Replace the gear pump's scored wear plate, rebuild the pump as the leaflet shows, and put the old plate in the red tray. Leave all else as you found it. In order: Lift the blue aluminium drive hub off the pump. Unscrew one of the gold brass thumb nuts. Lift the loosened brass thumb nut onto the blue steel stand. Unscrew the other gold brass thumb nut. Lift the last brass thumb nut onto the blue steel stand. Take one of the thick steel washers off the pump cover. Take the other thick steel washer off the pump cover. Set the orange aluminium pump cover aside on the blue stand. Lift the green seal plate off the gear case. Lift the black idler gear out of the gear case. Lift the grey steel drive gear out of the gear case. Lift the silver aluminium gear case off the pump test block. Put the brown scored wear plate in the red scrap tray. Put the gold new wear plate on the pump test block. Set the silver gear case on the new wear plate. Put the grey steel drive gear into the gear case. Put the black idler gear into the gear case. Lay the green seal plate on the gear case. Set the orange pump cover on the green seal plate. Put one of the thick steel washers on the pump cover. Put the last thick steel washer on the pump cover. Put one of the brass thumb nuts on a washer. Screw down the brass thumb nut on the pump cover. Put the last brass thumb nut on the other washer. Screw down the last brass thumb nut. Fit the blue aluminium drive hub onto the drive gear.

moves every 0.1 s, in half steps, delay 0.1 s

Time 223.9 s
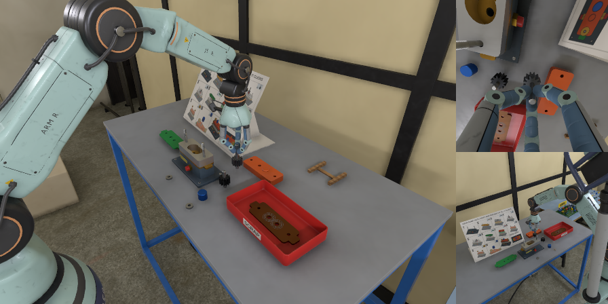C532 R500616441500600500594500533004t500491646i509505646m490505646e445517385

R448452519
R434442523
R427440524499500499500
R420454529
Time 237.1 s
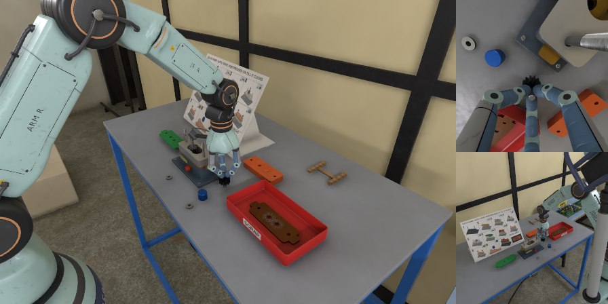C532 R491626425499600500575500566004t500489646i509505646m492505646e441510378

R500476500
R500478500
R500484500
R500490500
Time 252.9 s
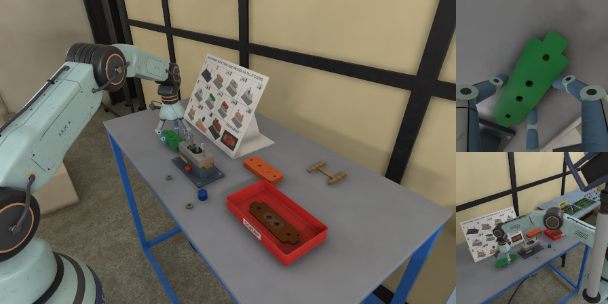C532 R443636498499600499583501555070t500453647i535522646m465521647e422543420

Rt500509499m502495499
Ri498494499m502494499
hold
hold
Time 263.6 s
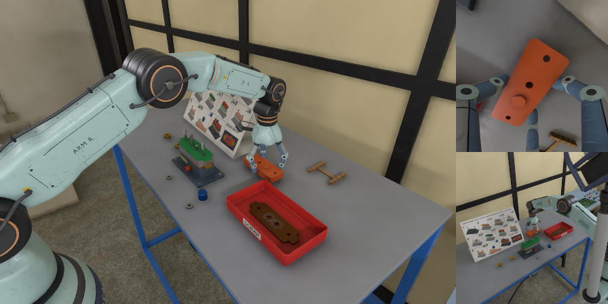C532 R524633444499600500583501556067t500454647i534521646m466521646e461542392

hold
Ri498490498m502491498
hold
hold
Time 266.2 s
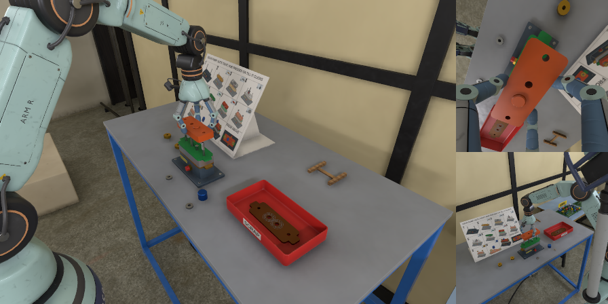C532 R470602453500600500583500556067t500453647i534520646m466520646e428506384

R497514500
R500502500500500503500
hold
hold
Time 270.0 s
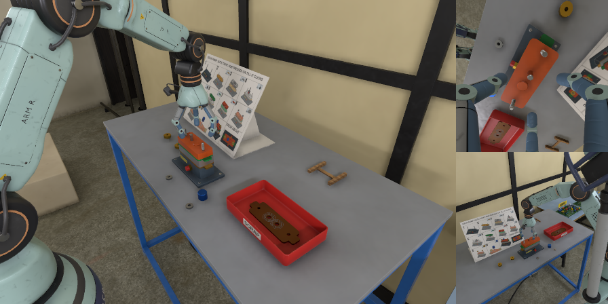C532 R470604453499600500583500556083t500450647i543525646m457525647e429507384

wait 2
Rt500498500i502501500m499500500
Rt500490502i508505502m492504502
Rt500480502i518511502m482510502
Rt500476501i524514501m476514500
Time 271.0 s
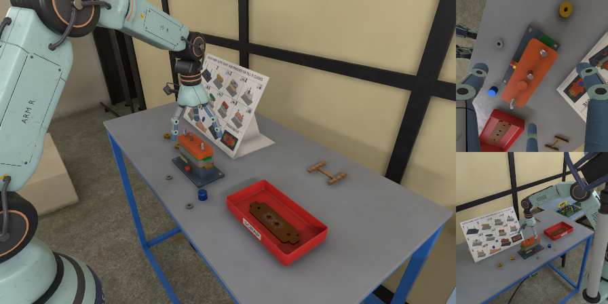C532 R470604453499600500583500556142t500418647i570540647m430541646e429507384

Ri501501500
hold
R496498499t500513500i489494500m511494500
R487496493500498500500i489494500
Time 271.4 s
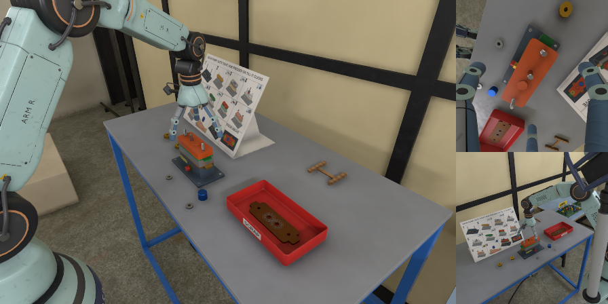C532 R470604453499600500583501556142t500421647i569540647m431540647e429507384

R470496485500496500500t500511500i491495500m509495500
R451494473500494500500t500506499i491495499m509495499
R434496465499492499500t500505500i491494500m509494500
R423502459499490499500t500505500i490494500m509494500
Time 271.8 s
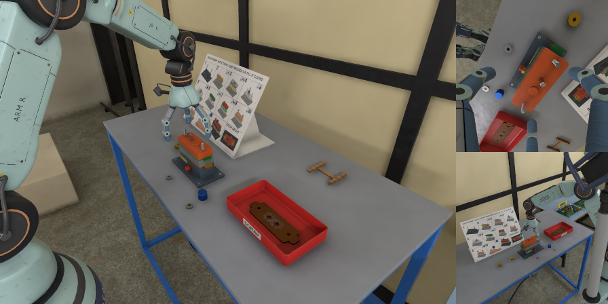C532 R460603447500600500581500559113t500434646i555532647m445532647e423501379

R427522460499490501500t500506500i490494500m510494500
R446554470499494501500t500507500i490494500m510494500
R464580480499496501500t500508500i490494500m510494500
R480592489t500508500i490494497m510494498
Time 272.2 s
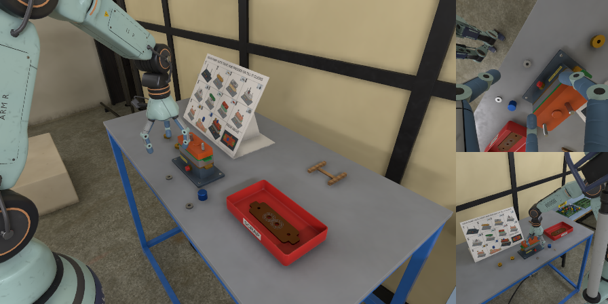C532 R448611441500600500578500563092t500441647i545526647m455526647e419498375

R487590493500498500500t500508500i490494493m510494494
R490582496t500508500i490494489m511494490
R493564496t500508500i489494489m511494488
R496542499t500512494i490495492m510495491
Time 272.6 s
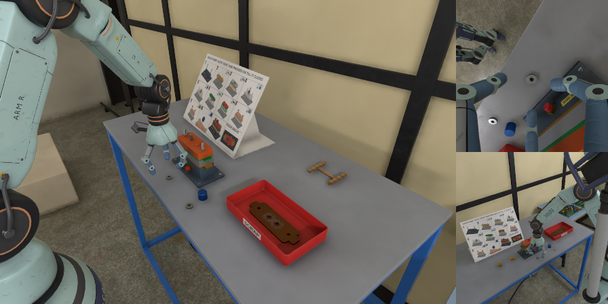C532 R445631439500600499577501564062t500452647i530517636m470517637e422504385

R499522499t500512490i491495496m509495495
Rt500512488i498499499m502499499
Rt500512491i496498500m504498500
Rt500509495i498499500
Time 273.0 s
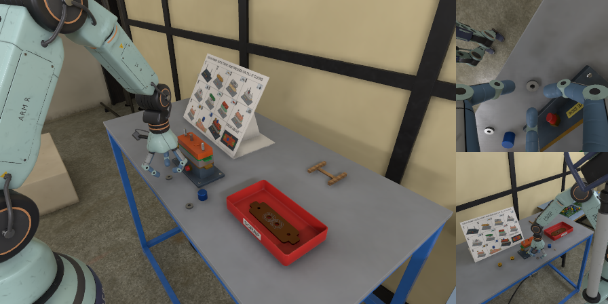C532 R445634439500600500577500564041t500468634i523513633m477514633e423505386

Rt500507498
Rt500501501m501499499
Rt500496502i496497498m504497498
Rt500502500i499500500m500499500
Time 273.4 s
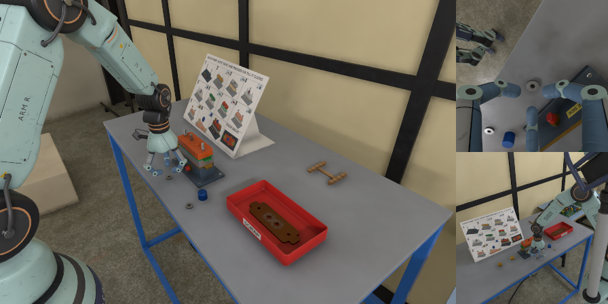C532 R445634439500600500577500564034t500472634i521512632m480512632e423505386

Rm500500501
hold
R500506500i501500500
R499518501i501500500
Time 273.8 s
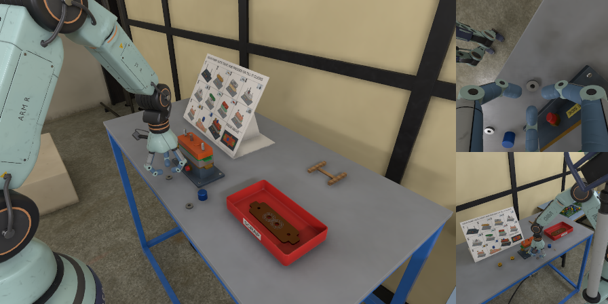C532 R445634439500600500577500564031t500476633i520512632m480511633e423506386

R500528503
R500534503
R500532500
R500522500
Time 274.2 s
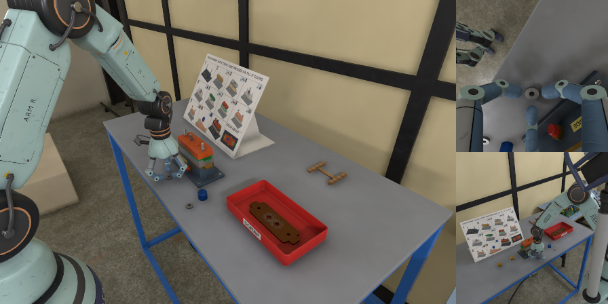C532 R445641439500600499577500564031t500476633i521512632m480512633e425509390

R500512500
hold
Rm499501500
Rt500505500i496498500m504498500
hold
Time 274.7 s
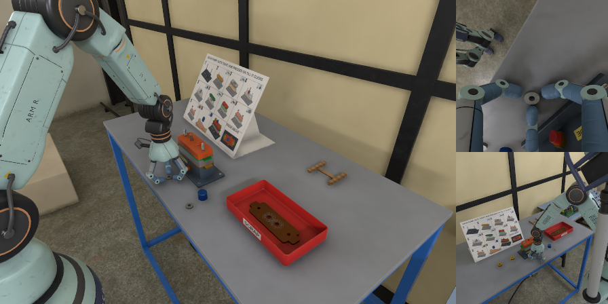C532 R445642439500600499577500564031t500476632i520512632m480512632e425510391

hold
Rt500503501i497498501m504498501
Ri497498501m503498501
Rt500503501i496498501m504498501
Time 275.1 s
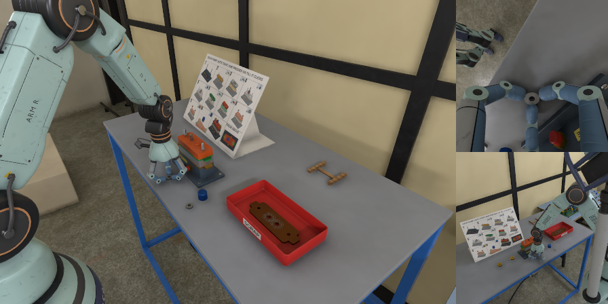C532 R445642439500600500577500564020t500482632i516509632m485509632e425510391

Rt500503500i496498500m504498500
Rt500500499i499499499m501499499
Rt500502498i496498497m504498497
hold
hold
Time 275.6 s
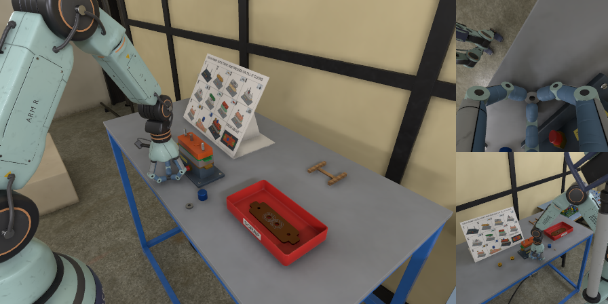C532 R445642439500600500577500564017t500483632i514508632m486508632e425510391

hold
R500500500
R500498500
R500498500
R500496500
R500494500
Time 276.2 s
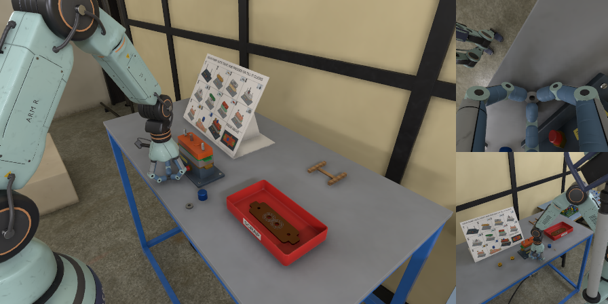C532 R445641439500600500577500564016t500483632i514508632m487508632e425509390

R500490500i496498498m504498498
R500484500i495497497m505497497
R499480499t500503498
R500484500t500504498i494497496m506497496
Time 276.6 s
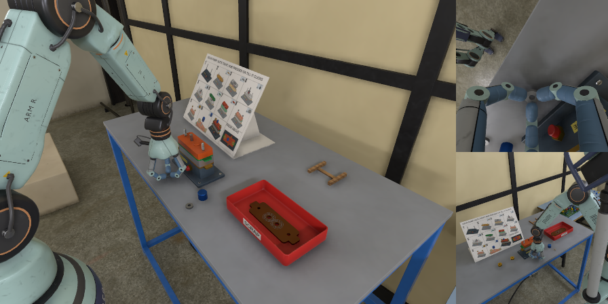C532 R445638439500600500577500564016t500483632i514508632m487507632e424508389

R500488500i493496496m507497496
Rt500505497m508496495
hold
Ri493496495
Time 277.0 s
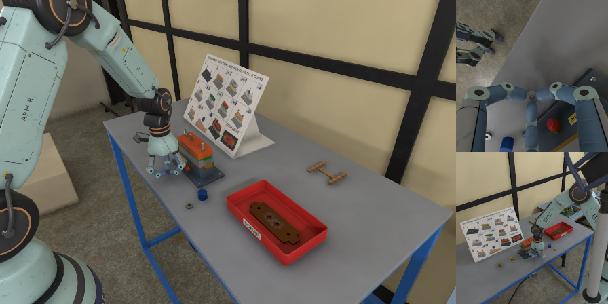C532 R445637439500600500577500564016t500483632i514508632m487507632e424507388

hold
R500498500
R502488504
R506472508
R510444515
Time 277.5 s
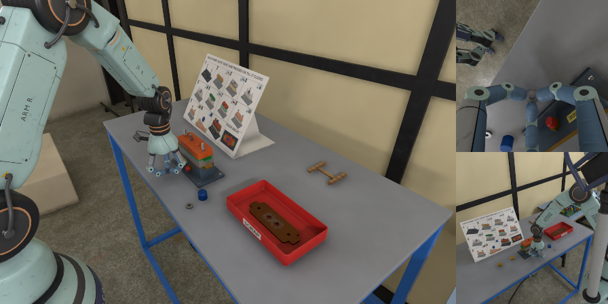C532 R446634440500600500577500564016t500483632i514508632m487507632e423506387

R515420522
R519408532
R525410543500498503500
R537422560
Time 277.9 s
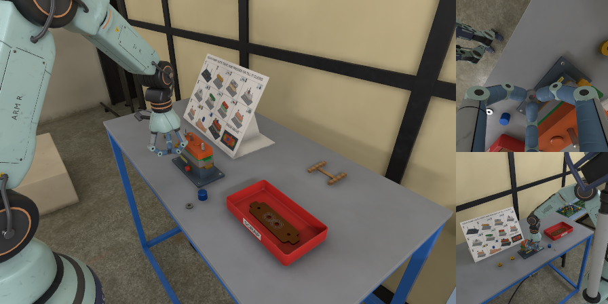C532 R450615447499600500576500565016t500483632i514508632m487507632e421502382

R544440570
R542460568
R535480556
R521502534
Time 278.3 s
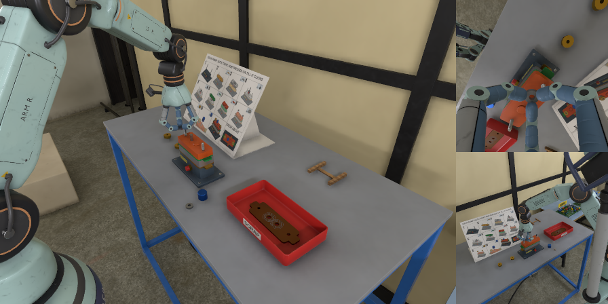C532 R458606461499600500576501565016t500483632i514508632m487507632e425508389

R509518514
R503516503
hold
R500500500
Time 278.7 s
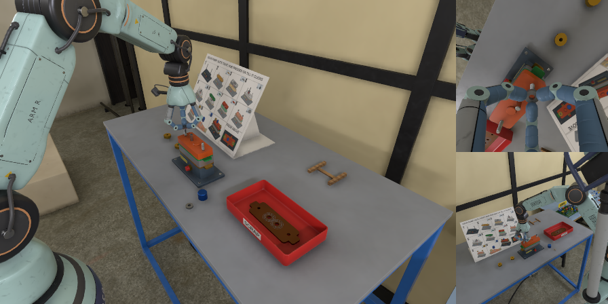C532 R459608463499600500576501565016t500483632i514508632m487507632e426510391

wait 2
R500504500
R500508500
R500510500
R500510500
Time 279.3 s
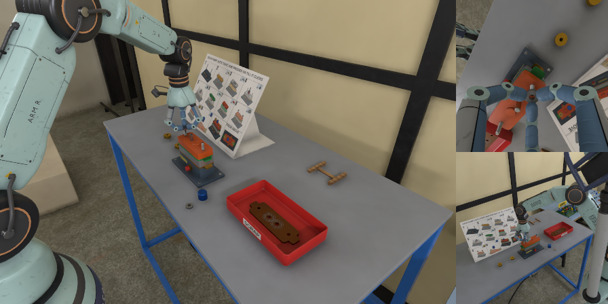C532 R459609463499600500576501565016t500483632i514508632m487507632e426510391

hold
R500502500
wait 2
R500506500
R500514500
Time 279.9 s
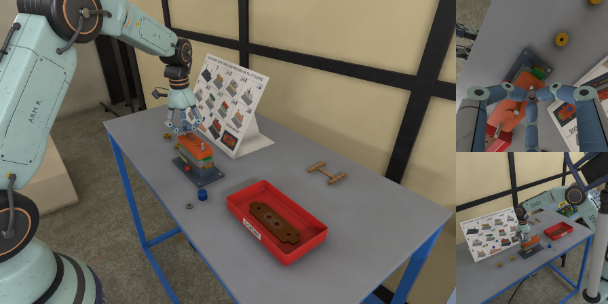C532 R459610463499600500576501565016t500483632i514508632m487507632e426511392

R500520500
R500522500
R500518500
R500512500t500504498i495497497m506497497
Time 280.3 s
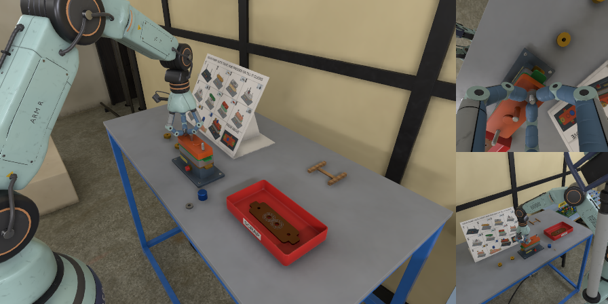C532 R459615463499600500576501565016t500483632i514508632m487507632e427512393

R500506500t500501499i498499499m502499499
Rt500499500i501501500m499501500
Rt500496500i503502500m497502500
Rt500495500i504502500m496502500
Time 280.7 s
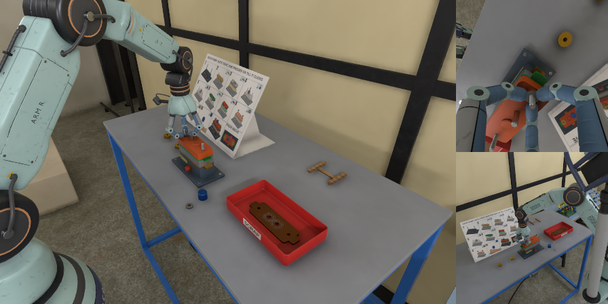C532 R459616463499600500576501565016t500483632i514508632m487508632e427512393

Rt500497500
Rm497502500
Ri501501500
Rt500500501
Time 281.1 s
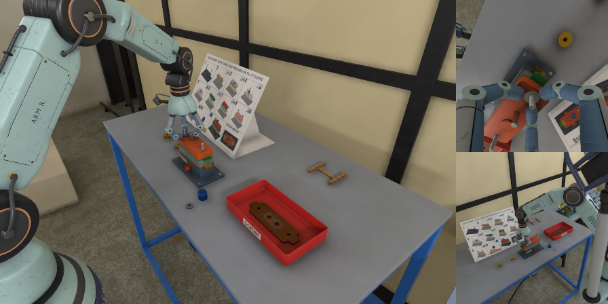C532 R459616463499600500576501565026t500479633i518510632m482511632e427512393

Rm499501501
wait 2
R500490500t500497500i503502501m498501500
R501476499499502501500
R501460487
R504454473500502500500
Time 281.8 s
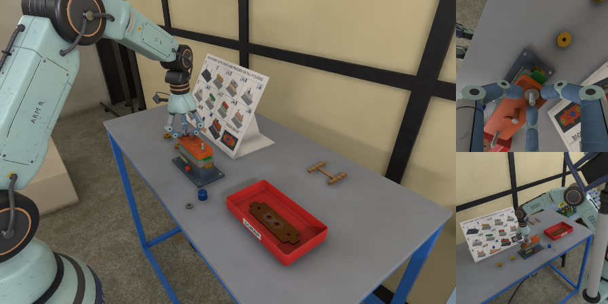C532 R459613463499600499577501564030t500477633i520512633m480511633e427512393

R504468443500506500500
R508490416500508500500
R511506402500510500500
R511514402500510500500
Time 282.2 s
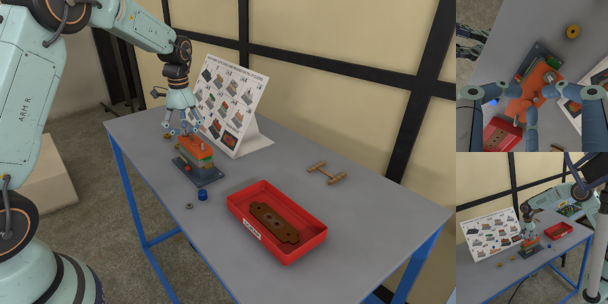C532 R461607449499600500580501561032t500476633i521512633m480512633e425502380

R511524405499510499500
R511532408499510499500
R509542412499510499500
R510550418497508500500
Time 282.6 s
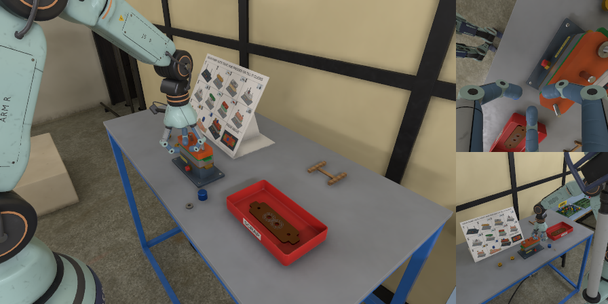C532 R463613428499600501584500554032t500476633i521512633m480512633e424498370

R508560425497508500500
R508566431499508499500
R506564436499506499500
R505556446500504500500
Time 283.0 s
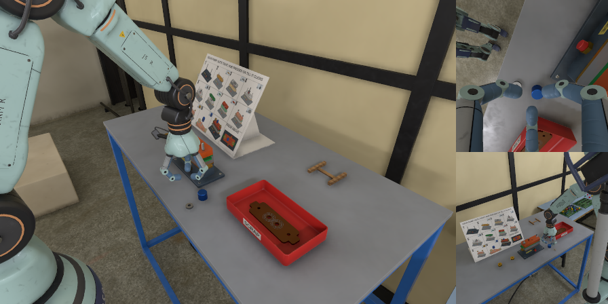C532 R465626412499600500587501549032t500476633i521512633m480512633e428499368

R505540460500504500500
R504524476
R501510490
R500504497
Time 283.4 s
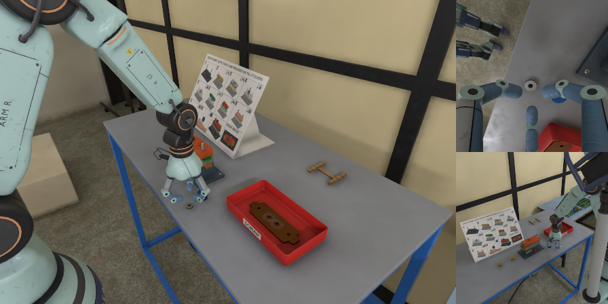C532 R466634404499600500588501547032t500476633i521512633m480512633e430500369

hold
hold
R499510501
R499522501
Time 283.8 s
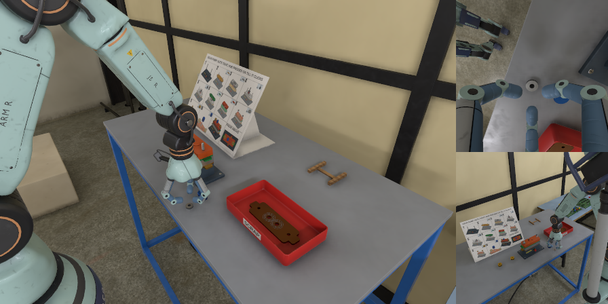C532 R465634404499600500588501547032t500476633i521512633m480512633e431500369

R499532501
R500536500
R500528500
R500516500
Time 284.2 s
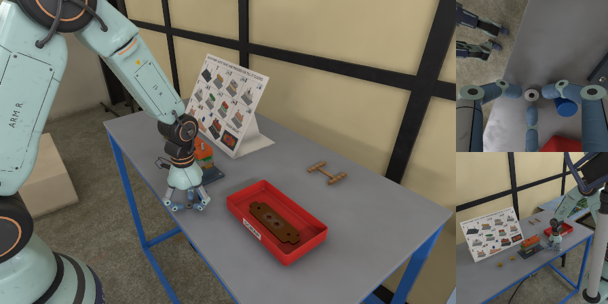C532 R465641405499600500588501547032t500476633i521512633m480512633e435504373

hold
R499506499
Rt500506500i496497500m504498500
hold
hold
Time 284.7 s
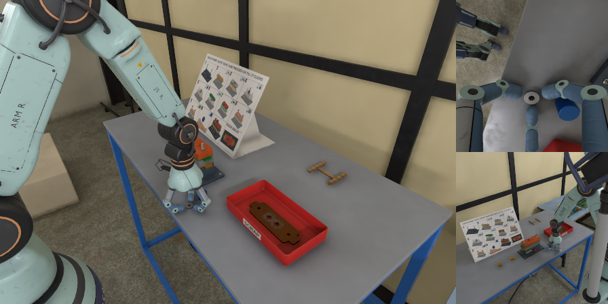C532 R465642405499600500588501547027t500479632i519511632m481511632e435504373

R500504500t500503501i497498501m503498501
Ri497498501m503498501
Rt500502501i496498501m503498501
Rt500503501i496498501m504498501
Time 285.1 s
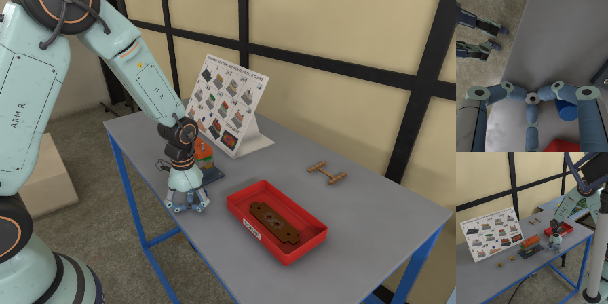C532 R465642405499600500588501547018t500484632i515508632m485509632e435504373

Rt500500499i499500499m501499499
Rt500501498i496498497m504498497
hold
hold
Ri497499499
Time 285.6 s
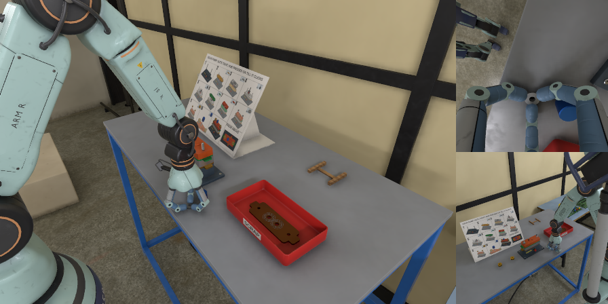C532 R465642405500600500588500547016t500484631i514508631m486508631e435504373

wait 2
R499500499
R499498499
R500498500
R500496500
R500494500m503499499
R500492500i496498498m503498499
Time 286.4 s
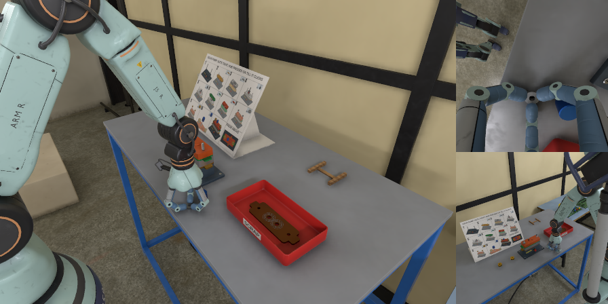C532 R465641404499600500588501547016t500484631i514508632m486508631e434503373

R500486500t500502499i496498497m504498498
R500480500t500504499i494497497m505497497
R500482500i494496496m506497496
R500488500t500505498i493496496
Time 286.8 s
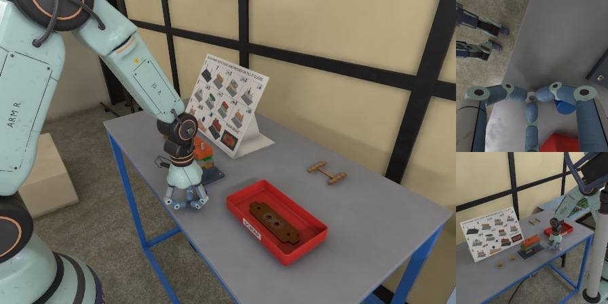C532 R465638405499600500588501547016t500484632i514508632m486508632e432502371

R500494500t500505497i492496495m507496496
hold
hold
Rm507496495
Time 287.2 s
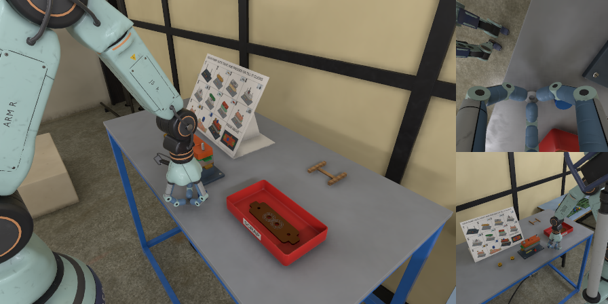C532 R465637404499600500588501547015t500484632i514508632m486508632e432501370

R500500503
R502490507
R505478513
R506458525
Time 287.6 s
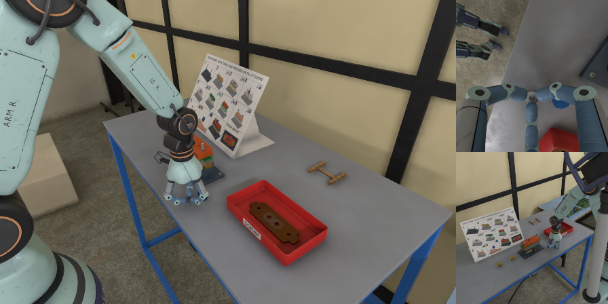C532 R466634406499600500588501547015t500484632i514508632m486507632e431501370

R511440538
R512426548
R515420553
R517422560
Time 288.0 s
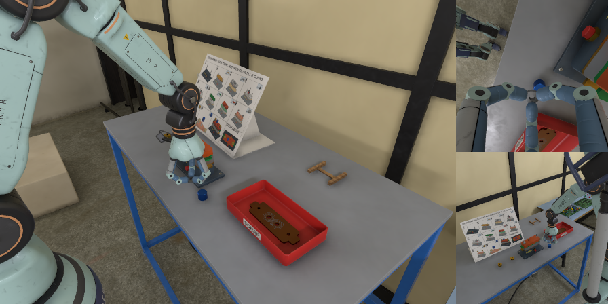C532 R468619416500600500588500547015t500484632i514508632m486507632e426498368

R520430566499500501500
R523442574
R524458579
R521476570t500506496i493495495
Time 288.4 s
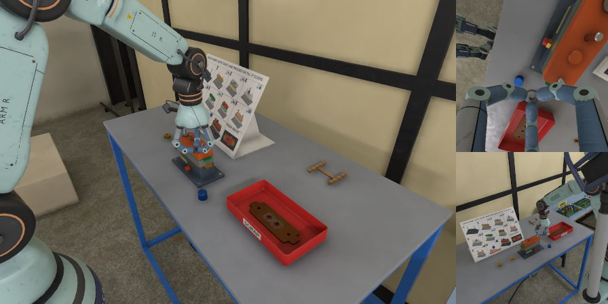C532 R473607431499600499588501547015t500484632i514508632m486507632e427500373

R515492553500500500500
R509508531
R503518511
R501514501
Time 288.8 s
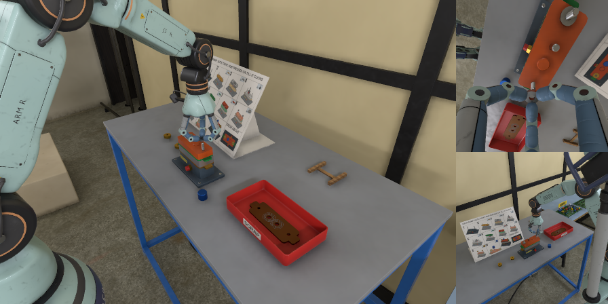C532 R475607439499600498588502547015t500484632i514507632m487508632e430504378

hold
hold
hold
R500504500
R501510501500500503500
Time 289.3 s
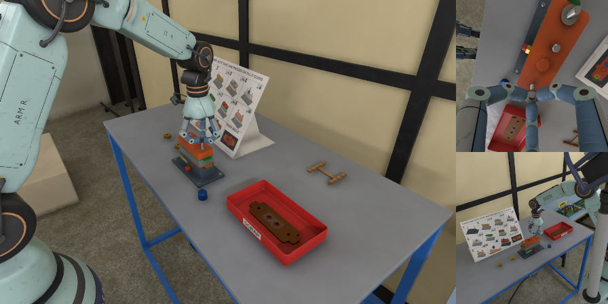C532 R475608439499600499588501547015t500484632i514507632m487508632e430504378

R501510501
R500508500
hold
R500502500
